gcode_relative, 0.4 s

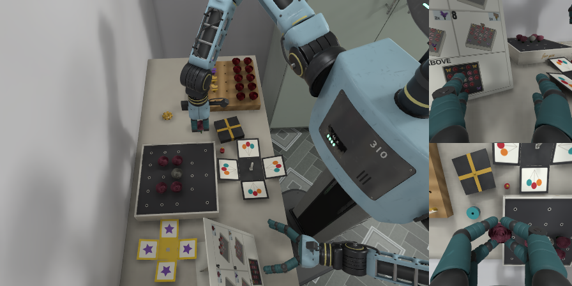R 328 -362 912, -1 -1 -100, 34 94 -1, 3, tips 19 -11 129, 19 8 129, -19 12 130, -19 -8 129. L 275 63 815, 80 -54 -26, -56 -83 0, 112, tips 19 66 131, 19 -66 131, -19 -66 131, -19 66 131. Base. Camera 483 142 1642, -20 -49 -85, -92 39 -1

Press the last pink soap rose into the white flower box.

T1 G91 G1 X52.2 Y69.3 Z-7.0 A-0.1 B0.3 C0.1 S0.0
T1 M100 (index) 1.0 0.1 0.2
T1 M100 (ring) 1.0 -0.2 -0.2
T2 G91 G1 X0.3 Y-0.1 Z-0.1
